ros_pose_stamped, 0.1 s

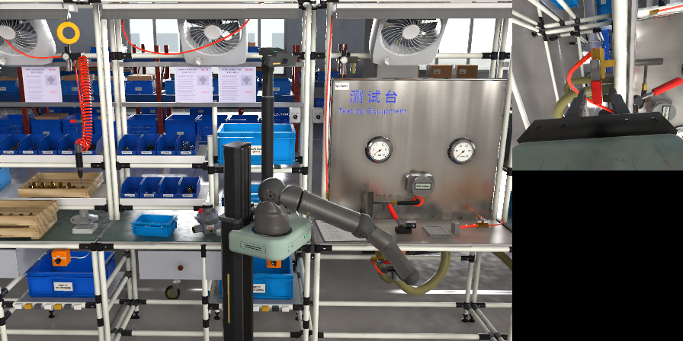R 394 517 666, -60 78 -15, -9 12 99, 44. Base. Camera 981 -1721 1676, -49 83 -25, 86 51 0
pose: {position: {x: 0.3942, y: 0.5166, z: 0.6659}, orientation: {x: 0.245, y: -0.719, z: -0.615, w: 0.211}}
gripper: {position: 0.0435}
base: {forward: 0.0000, left: 0.0000, turn_left: 0.000}

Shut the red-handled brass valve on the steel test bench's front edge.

pose: {position: {x: 0.3944, y: 0.5163, z: 0.6658}, orientation: {x: 0.244, y: -0.720, z: -0.615, w: 0.210}}
base: {forward: -0.0001, left: -0.0001, turn_left: 0.000}
